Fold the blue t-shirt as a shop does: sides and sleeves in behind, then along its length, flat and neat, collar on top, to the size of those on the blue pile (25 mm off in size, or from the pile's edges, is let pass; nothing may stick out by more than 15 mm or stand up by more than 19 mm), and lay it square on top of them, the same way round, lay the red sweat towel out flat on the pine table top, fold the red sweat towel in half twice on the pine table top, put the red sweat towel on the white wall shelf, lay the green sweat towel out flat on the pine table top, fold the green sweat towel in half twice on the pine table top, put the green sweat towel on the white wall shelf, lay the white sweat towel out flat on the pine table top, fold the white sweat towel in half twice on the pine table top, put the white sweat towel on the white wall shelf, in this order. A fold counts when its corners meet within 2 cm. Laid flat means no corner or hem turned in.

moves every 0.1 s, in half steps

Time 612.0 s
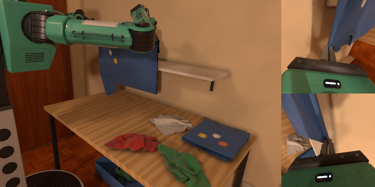C518 R519514557553565555545424546004e495507438 L406512668553564555455577454003e287503638

hold
hold
hold
hold
hold
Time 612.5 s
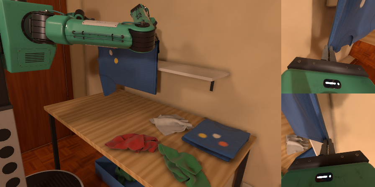C518 R519514557553565555545424546004e495507438 L406512668553564555455577454003e287503638

hold
hold
hold
hold
hold
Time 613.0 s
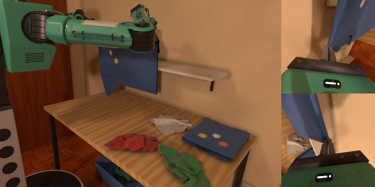C518 R519514557553565555545424546004e495507438 L406512668553564555455577454003e287503638

hold
hold
hold
hold
hold
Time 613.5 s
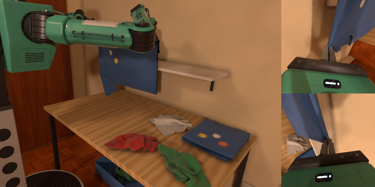C518 R519514557553565555545424546004e495507438 L406512668553564555455577454003e287503638

hold
hold
hold
R497500497 L497500497
R491512490 L491512490500498500500
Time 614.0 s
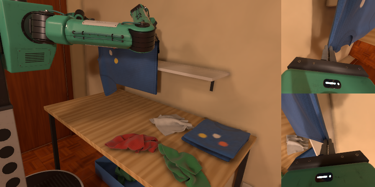C518 R519514557553564555545424546004e495507437 L405513667553564555456577454003e287503638

R486526483497500501500 L483526484499498502500
R475542472497500503500 L473542473497500503500
R464552462494500504500 L464552462493500506500
R457554457493500506500 L458554456493500506500
R456552455492500508500 L455552454492500508500
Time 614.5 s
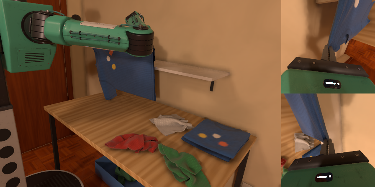C518 R511527548550569552548428550004e494510430 L397526659550569552453573450003e279507637

R455556454492500509500 L455554454492500509500
R456558455489500510500 L456556455489500510500
R458558456486500511500 L456558455486500511500e474504491
R458558456485500513500 L458556456485500513500e479498493
R458556456487500514500e493500477 L458556456487500514500e484504493
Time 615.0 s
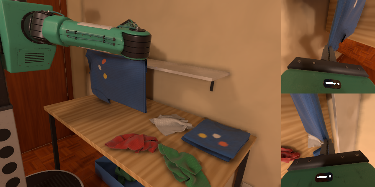C518 R499544536542579544555439557004e491512421 L386542647542579544445561443003e271508634

R456558455487500514500 L457558453487500514500
R458556456486500511500 L456556455486500511500
R456560455486500511500 L456558455486500511500
R458558456486500511500 L456558455485500513500
R460558456485500513500 L458558456487500514500
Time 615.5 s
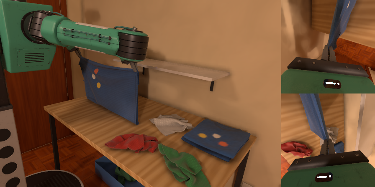C518 R488560524533588534561453564004e488513414 L374558635532588534439547436003e265511631

R460558456488500512500 L457556457488500512500
R460558456489500510500 L458556456489500510500
R458556456489500510500 L458556456490500509500
R458556456490500509500 L458556456490500509500
R457558457492500508500 L457556457492500509500
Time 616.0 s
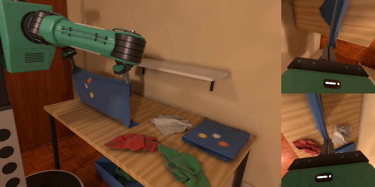C518 R477576513524594525565465568004e485515409 L363574623524594525435534432003e260513628

R459560458492500509500 L457558457492500509500
R460558456492500509500 L460558456492500508500
R461554459492500508500 L460554456492500508500
R469544467493500506500 L467542466492500508500
R476532474494500504500 L475530476494500504500
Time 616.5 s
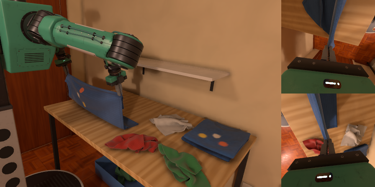C518 R468590503517597518567475570004e483518405 L354588613517597518433525430003e256516626

R489516486 L486516487
L493504495499500502500
hold
hold
hold
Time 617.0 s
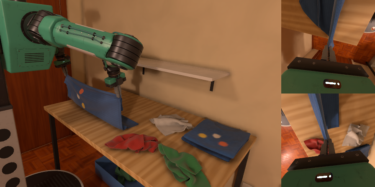C518 R467592502517597518567475570004e482518405 L353590613516597517433524430003e255517625

hold
hold
hold
hold
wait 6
R490508489499500502500 L491510490
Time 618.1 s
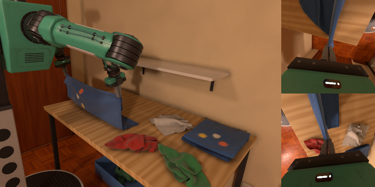C518 R467592502517597518567475570004e482518405 L353590613517597517433524430003e255517625

R480520480 L482522481
R472534470 L472532470
R466542463497500501500 L464540462497500501500e488500493
R463546460 L461546459
R463548460 L462546462499500502500
